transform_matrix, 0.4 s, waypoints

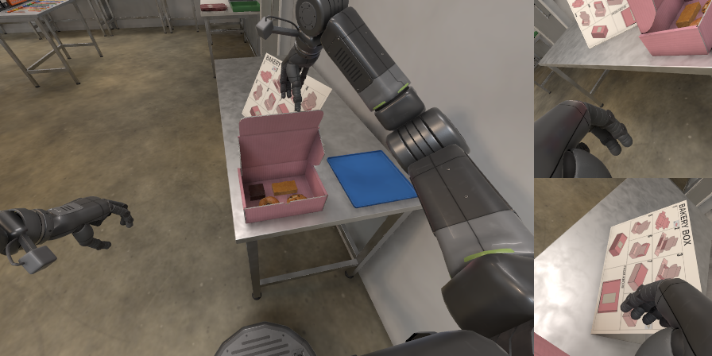R 608 -194 1115, -15 -1 -99, 99 2 -15, 91, tips 15 -10 123, 21 96 126, 4 96 125, -13 97 121, -28 97 106. L 386 270 952, 7 -5 -100, -81 57 -9, 41, tips 15 -19 125, 24 -75 125, 6 -75 126, -10 -40 66, -21 -40 59. Base. Head -12 46. Camera 82 -14 1401, 66 -15 -74, -21 -98 1
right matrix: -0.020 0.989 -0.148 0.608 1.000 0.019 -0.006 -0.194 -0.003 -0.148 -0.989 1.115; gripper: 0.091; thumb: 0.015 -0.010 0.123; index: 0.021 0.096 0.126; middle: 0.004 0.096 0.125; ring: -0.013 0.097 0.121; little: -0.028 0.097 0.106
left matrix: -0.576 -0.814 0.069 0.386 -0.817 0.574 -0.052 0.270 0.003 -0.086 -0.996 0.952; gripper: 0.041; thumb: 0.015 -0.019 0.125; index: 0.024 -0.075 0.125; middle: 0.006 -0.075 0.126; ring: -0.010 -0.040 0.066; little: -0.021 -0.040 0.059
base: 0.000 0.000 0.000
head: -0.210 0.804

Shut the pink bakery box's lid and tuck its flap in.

right matrix: -0.021 0.990 -0.141 0.590 1.000 0.020 -0.006 -0.195 -0.003 -0.141 -0.990 1.095; gripper: 0.076; thumb: 0.014 0.008 0.125; little: -0.027 0.097 0.106
left matrix: -0.576 -0.815 0.067 0.386 -0.817 0.574 -0.052 0.270 0.004 -0.085 -0.996 0.952; index: 0.024 -0.075 0.126; little: -0.022 -0.040 0.059
